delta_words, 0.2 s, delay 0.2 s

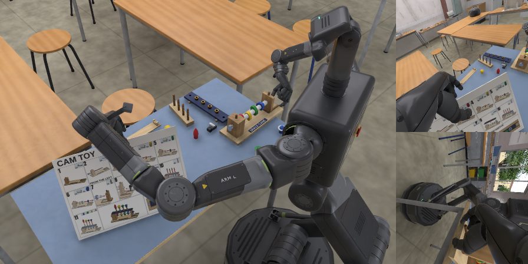R 373 1125 1296, -53 67 -51, 69 0 -72, 24, tips 17 19 125, 16 73 125, 6 44 74, -10 41 66, -21 40 59. L -240 826 791, 32 94 10, 30 0 -96, 32, tips 14 -14 125, 15 -80 125, 7 -43 74, -10 -40 66, -21 -39 59. Base. Camera 1878, 0 72 70, 100 0 0

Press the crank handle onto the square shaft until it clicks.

R left 27 near 31 tipaway 0 open 1t497500500i499502501m500500500r500500500l500500499 L right 2 up 1 away 1 tipaway 0 close 1t500500500i500500500m500500500r500500500l501500500 B500499499
